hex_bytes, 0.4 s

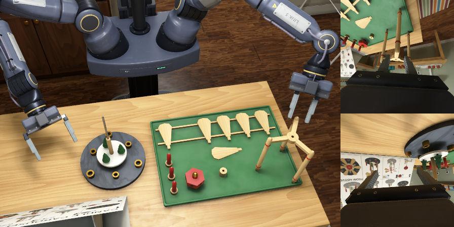R -351 967 582, 46 57 -68, 83 0 56, 110. L 389 855 626, -23 77 -60, 93 0 -36, 39. Base. Camera 1082, 0 80 60, 100 -1 0

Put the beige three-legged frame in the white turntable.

8008008008008008000008117F099A800800800B7B800800800
